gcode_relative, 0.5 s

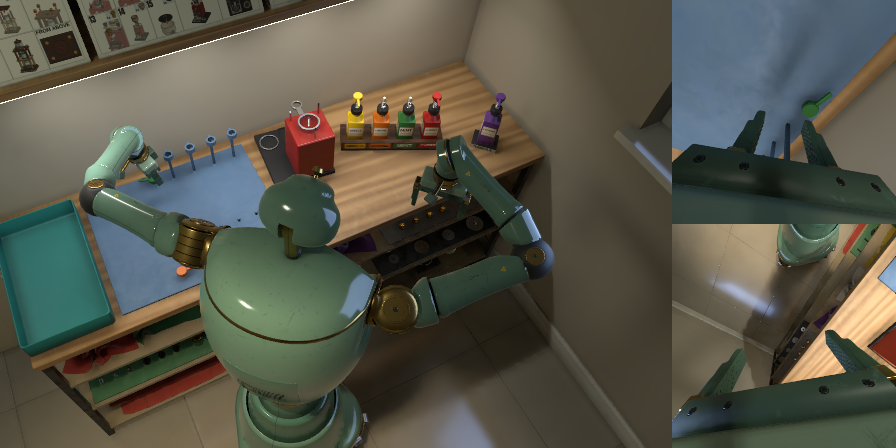R 397 -260 1186, 0 0 -100, 0 100 0, 110. L 408 622 897, 17 -10 -98, 46 89 0, 52. Base. Camera -553 -262 2451, 53 15 -83, 33 -94 4

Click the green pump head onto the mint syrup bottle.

T2 G91 G1 X26.0 Y35.0 Z-15.8 A-0.6 B-0.6 C-2.1 S51.7
